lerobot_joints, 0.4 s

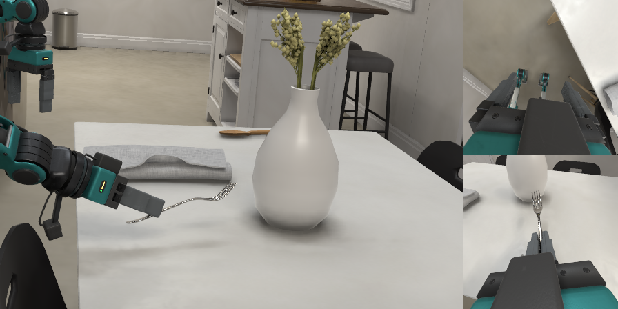R joints 72 147 -108 125 -49 -10 127, 201 -623 813, 78 -47 -41, -43 -88 19, 9. L joints 92 7 -83 77 91 -97 70, 472 -25 829, 0 0 -100, 0 -100 0, 94. Torso joints 17. Camera -680 -1353 1232, 80 53 -27, 57 -81 8
{"right_j1.pos": 72.4, "right_j2.pos": 146.6, "right_j3.pos": -108.3, "right_j4.pos": 124.8, "right_j5.pos": -48.8, "right_j6.pos": -9.9, "right_j7.pos": 126.7, "right_grip.pos": 10, "left_j1.pos": 92.2, "left_j2.pos": 6.9, "left_j3.pos": -83.2, "left_j4.pos": 76.7, "left_j5.pos": 90.5, "left_j6.pos": -97.4, "left_j7.pos": 70.1, "left_grip.pos": 100, "t1.pos": 17.0}

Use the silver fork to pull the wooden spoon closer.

{"right_j1.pos": 66.6, "right_j2.pos": 146.5, "right_j3.pos": -108.3, "right_j4.pos": 126.1, "right_j5.pos": -91.6, "right_j6.pos": -16.5, "right_j7.pos": 159.5, "right_grip.pos": 0, "left_j1.pos": 92.5, "left_j2.pos": 6.8, "left_j3.pos": -83.0, "left_j4.pos": 76.6, "left_j5.pos": 90.7, "left_j6.pos": -97.7, "left_j7.pos": 70.1, "left_grip.pos": 100, "t1.pos": 14.4}
